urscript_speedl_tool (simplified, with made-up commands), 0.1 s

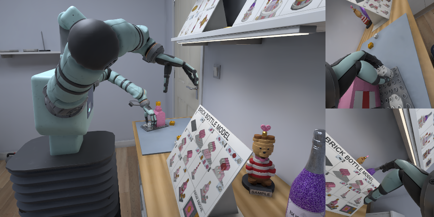R 54 120 643, 21 95 -23, 97 -24 -7, 81, tips 13 -10 103, 18 89 104, 3 89 105. L -85 453 1178, 1 100 0, -74 1 67, 28, tips 13 -18 105, 18 -59 106, 4 -58 105. Base. Camera 504, 0 29 96, 100 2 0

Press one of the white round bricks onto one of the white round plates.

right: speedl(in_tool([0.000, 0.000, 0.000, 0.00, 0.00, 0.00]), a=5)
right: rq_move(0)
right: set_thumb([0.000, 0.000, 0.000])
right: set_index([0.000, 0.000, 0.000])
right: set_middle([0.000, 0.000, 0.000])
left: speedl(in_tool([0.000, 0.000, 0.000, 0.00, 0.00, 0.00]), a=5)
left: rq_move(179)
left: set_thumb([0.000, 0.000, 0.000])
left: set_index([0.000, 0.000, 0.000])
left: set_middle([0.000, 0.000, 0.000])
set_base([0.000, 0.000, 0.00])
